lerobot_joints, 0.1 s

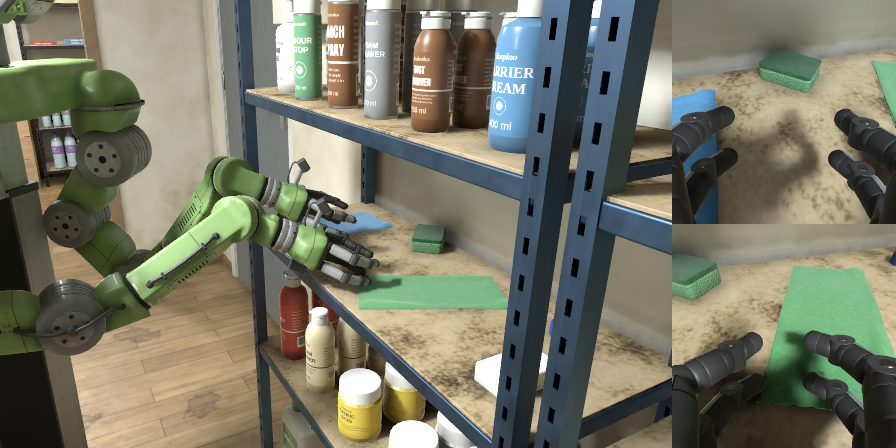R joints -47 -5 73 50 139 67 -89, 589 223 31, 82 39 -42, 45 -89 4, 30, tips 18 -23 146, 18 23 147, -18 23 147, -18 -24 147. L joints 15 -36 63 115 141 93 -110, 502 361 69, 81 42 -41, 46 -89 0, 75, tips 18 45 146, 18 -46 147, -18 -46 146, -18 45 147. Torso joints 473. Camera 818 -678 452, -28 90 -34, 95 30 0
{"right_j1.pos": -46.6, "right_j2.pos": -4.7, "right_j3.pos": 73.5, "right_j4.pos": 49.8, "right_j5.pos": 139.0, "right_j6.pos": 67.1, "right_j7.pos": -89.2, "right_grip.pos": 24, "right_thumb_x.pos": 18.4, "right_thumb_y.pos": -23.2, "right_thumb_z.pos": 146.4, "right_index_x.pos": 18.4, "right_index_y.pos": 22.7, "right_index_z.pos": 146.6, "right_middle_x.pos": -18.4, "right_middle_y.pos": 22.7, "right_middle_z.pos": 146.7, "right_ring_x.pos": -18.4, "right_ring_y.pos": -23.5, "right_ring_z.pos": 146.7, "left_j1.pos": 15.0, "left_j2.pos": -35.6, "left_j3.pos": 63.2, "left_j4.pos": 115.4, "left_j5.pos": 140.8, "left_j6.pos": 93.0, "left_j7.pos": -110.4, "left_grip.pos": 59, "left_thumb_x.pos": 18.4, "left_thumb_y.pos": 45.4, "left_thumb_z.pos": 146.5, "left_index_x.pos": 18.4, "left_index_y.pos": -45.5, "left_index_z.pos": 146.6, "left_middle_x.pos": -18.4, "left_middle_y.pos": -45.6, "left_middle_z.pos": 146.5, "left_ring_x.pos": -18.4, "left_ring_y.pos": 45.3, "left_ring_z.pos": 146.6, "t1.pos": 473.2}

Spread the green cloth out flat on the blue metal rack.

{"right_j1.pos": -46.9, "right_j2.pos": -4.6, "right_j3.pos": 73.8, "right_j4.pos": 49.8, "right_j5.pos": 138.6, "right_j6.pos": 67.6, "right_j7.pos": -89.4, "right_grip.pos": 24, "right_thumb_x.pos": 18.4, "right_thumb_y.pos": -23.2, "right_thumb_z.pos": 146.4, "right_index_x.pos": 18.4, "right_index_y.pos": 22.5, "right_index_z.pos": 147.0, "right_middle_x.pos": -18.4, "right_middle_y.pos": 22.5, "right_middle_z.pos": 147.0, "right_ring_x.pos": -18.4, "right_ring_y.pos": -23.6, "right_ring_z.pos": 146.8, "left_j1.pos": 15.0, "left_j2.pos": -35.7, "left_j3.pos": 63.2, "left_j4.pos": 115.5, "left_j5.pos": 140.8, "left_j6.pos": 93.1, "left_j7.pos": -110.4, "left_grip.pos": 59, "left_thumb_x.pos": 18.4, "left_thumb_y.pos": 45.9, "left_thumb_z.pos": 147.0, "left_index_x.pos": 18.4, "left_index_y.pos": -45.8, "left_index_z.pos": 146.4, "left_middle_x.pos": -18.4, "left_middle_y.pos": -45.8, "left_middle_z.pos": 146.4, "left_ring_x.pos": -18.4, "left_ring_y.pos": 45.8, "left_ring_z.pos": 146.4, "t1.pos": 473.3}
